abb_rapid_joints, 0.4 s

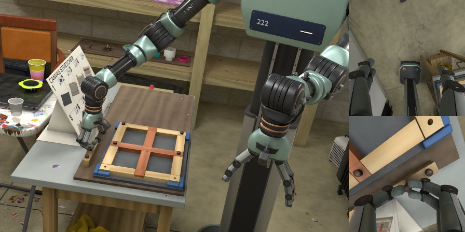R joints -4 39 62 44 -64 -9, 335 -552 57, 0 0 -100, 98 -17 0, 5, tips 0 -12 129, 12 10 130, -12 9 130. L joints 51 -15 52 -10 -104 100, 640 93 340, 0 0 -100, 0 -100 0, 126, tips 0 75 145, 12 -74 147, -12 -74 147. Torso joints 932. Base. Camera 1463 177 891, -84 -32 -45, -41 90 13
T_ROB_R: MoveAbsJ [-4.5,39.0,61.6,44.2,-64.0,-9.4], vmax, fine, tool0;
T_ROB_R: g_MoveTo 4.8;
T_ROB_R: Set_thumb [0.0,-12.2,128.6];
T_ROB_R: Set_index [11.5,9.9,130.1];
T_ROB_R: Set_middle [-11.5,9.5,130.4];
T_ROB_L: MoveAbsJ [50.9,-15.4,52.0,-9.9,-103.7,99.7], vmax, fine, tool0;
T_ROB_L: g_MoveTo 126.1;
T_ROB_L: Set_thumb [0.0,75.1,145.4];
T_ROB_L: Set_index [11.5,-74.1,146.5];
T_ROB_L: Set_middle [-11.5,-74.1,146.5];
Set_torso [932.1];
Set_base [0.0,0.0,0.0];

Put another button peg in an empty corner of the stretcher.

T_ROB_R: MoveAbsJ [-4.5,36.8,72.6,38.9,-71.6,-0.9], vmax, fine, tool0;
T_ROB_R: g_MoveTo 0.0;
T_ROB_R: Set_thumb [0.0,-10.1,128.2];
T_ROB_R: Set_index [11.5,7.1,128.6];
T_ROB_R: Set_middle [-11.5,6.6,128.9];
T_ROB_L: MoveAbsJ [51.1,-15.3,51.6,-9.8,-103.5,99.7], vmax, fine, tool0;
Set_base [0.1,0.0,0.0];
